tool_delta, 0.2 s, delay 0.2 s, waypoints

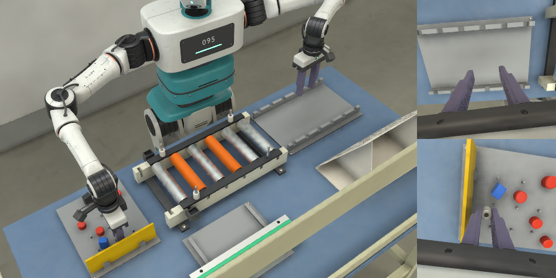R -301 1201 710, 0 100 0, -55 0 83, 18. L 326 1089 1239, 0 100 0, -79 0 -62, 52. Base. Camera 1248, -2 74 68, 100 2 0

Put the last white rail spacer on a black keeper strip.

R500500456500501499491 L500500500499500500500 B500500500
